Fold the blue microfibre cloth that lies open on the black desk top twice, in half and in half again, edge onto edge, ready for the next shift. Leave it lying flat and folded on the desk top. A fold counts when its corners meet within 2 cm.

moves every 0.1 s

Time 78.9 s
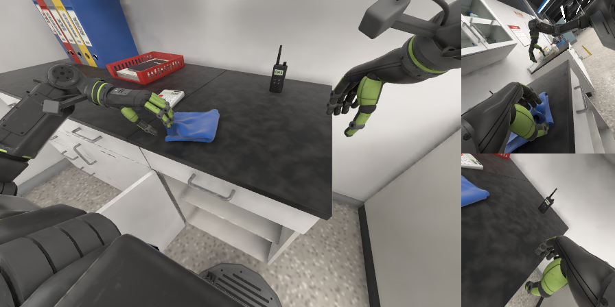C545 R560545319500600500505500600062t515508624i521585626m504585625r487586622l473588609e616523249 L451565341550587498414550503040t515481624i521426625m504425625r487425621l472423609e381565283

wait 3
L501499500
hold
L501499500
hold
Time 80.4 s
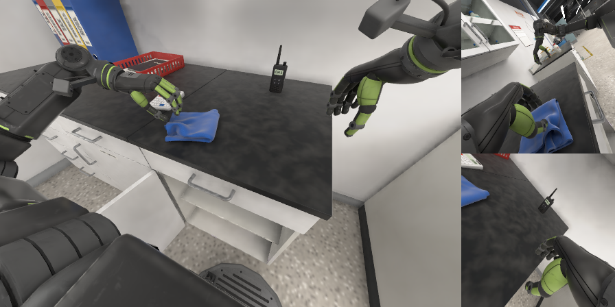C545 R561545319500600500505500600062t515508624i521585626m504585625r487586622l473588609e616523249 L460557346550587498413550503030t515474624i521430625m504428625r487428621l472426609e383556290

L523503509
L517506506
L510508502
L504508498
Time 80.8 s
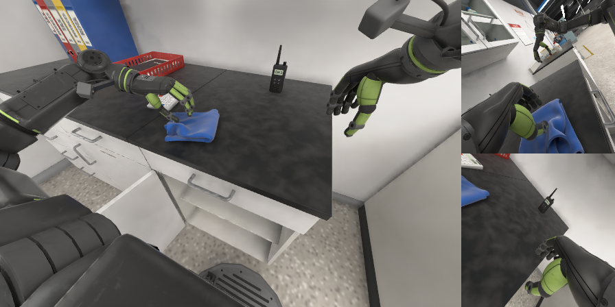C545 R560545319500600500505500600062t515508624i521585626m504585625r487586622l473588609e616523249 L466559349550587498413550503034t515478624i521429625m504429625r487428621l472426609e385552293

L500508495
L499508493
L498508493
L497507493
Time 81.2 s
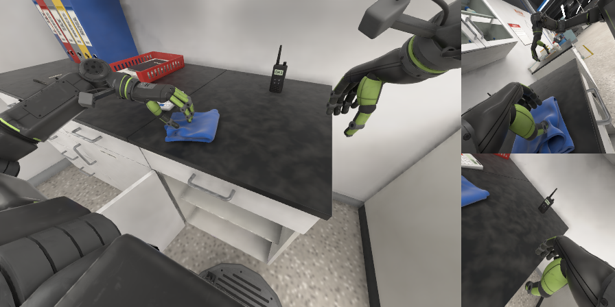C545 R560545319500600500504500600062t515508624i521585626m504585625r487586622l473588609e616523249 L465564346550587498413550503035t515478624i521429625m504429625r487428621l472426609e384555291

L497506494
L497504495
L498502496
hold
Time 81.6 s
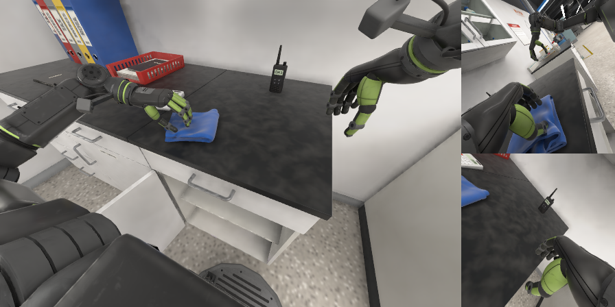C545 R560545319500600500504500600062t515508624i521585626m504585625r487586622l473588609e616523249 L464566345550587498413550503034t515478624i521429625m504429625r487428621l472426609e383558289

hold
Lt500500501
hold
Lr500503500l500503500
L500496499500500501500t500495499i500502500m500501500r500506500l500506500
L500492500500500503500t500499499i500499500m500499500r500502500l500502500
